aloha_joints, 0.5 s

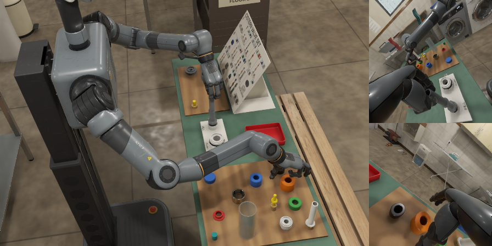R joints 32 34 -34 73 26 -53 33, 696 -268 78, 0 0 -100, 100 -1 0, 96, tips 17 -13 122, 29 106 124, 6 107 124, -13 40 67. L joints 21 45 -29 123 67 -75 -21, 480 96 193, 1 1 -100, -28 96 0, 11, tips 16 -33 123, 25 -60 125, 6 -61 124, -13 -42 57. Torso joints 778. Base. Camera 283 -1165 1310, 4 71 -70, 99 -14 -8
[0.363, 0.792, -0.504, 2.152, 1.162, -1.302, -0.371, 0.12, 0.016, -0.033, 0.123, 0.025, -0.060, 0.125, 0.006, -0.061, 0.124, -0.013, -0.042, 0.057, 0.551, 0.599, -0.592, 1.282, 0.460, -0.922, 0.576, 1.00, 0.017, -0.013, 0.122, 0.029, 0.106, 0.124, 0.006, 0.107, 0.124, -0.013, 0.040, 0.067, 0.778, 0.000, 0.000, 0.000]

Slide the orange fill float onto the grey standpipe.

[0.688, 0.703, -0.607, 1.772, 1.647, -1.710, -1.260, 0.00, 0.021, -0.068, 0.106, 0.023, -0.039, 0.116, 0.006, -0.042, 0.114, -0.013, -0.041, 0.057, 0.551, 0.597, -0.593, 1.283, 0.458, -0.924, 0.579, 1.00, 0.017, -0.013, 0.122, 0.029, 0.106, 0.124, 0.006, 0.107, 0.124, -0.013, 0.040, 0.067, 0.778, 0.000, 0.000, 0.000]
